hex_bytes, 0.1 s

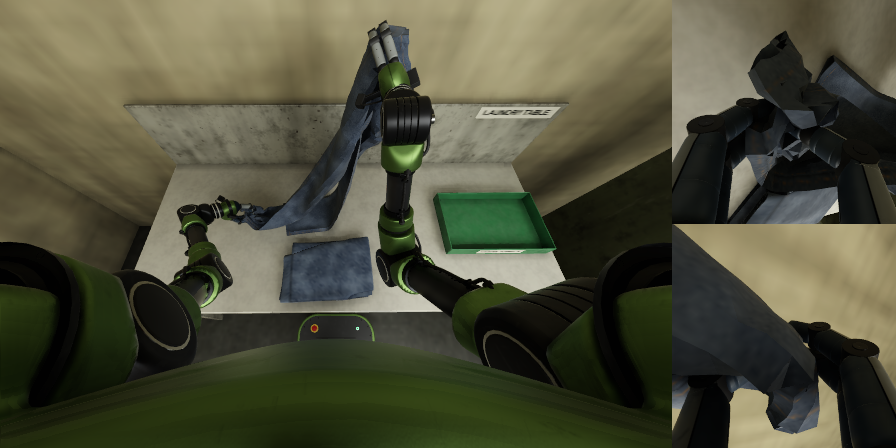R 93 245 561, -24 -34 91, -42 -81 -41, 0, tips 0 -6 141, 12 10 145, -12 10 145. L -376 870 485, 42 86 29, 71 -51 49, 0, tips 0 7 141, 12 -10 145, -12 -9 145. Base. Head 0 63. Camera 984, 0 89 45, 100 0 0

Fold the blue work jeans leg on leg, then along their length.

800800800800800800FF18008008008008008008008008008027FC80A800800800FFF80089784380077483280076E82F800800800800800
